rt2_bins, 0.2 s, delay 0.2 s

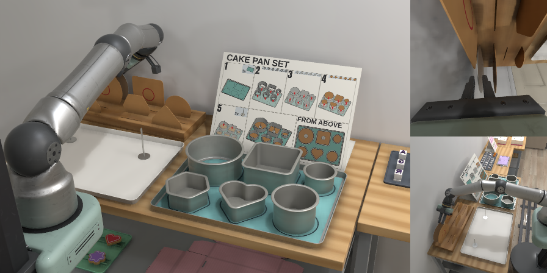R 803 225 979, 18 68 -71, -98 17 -9, 17. Base. Camera -776 -733 1736, 81 33 -49, 36 -93 -3

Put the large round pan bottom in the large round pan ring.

0 128 128 128 128 128 128 215 128 128 128
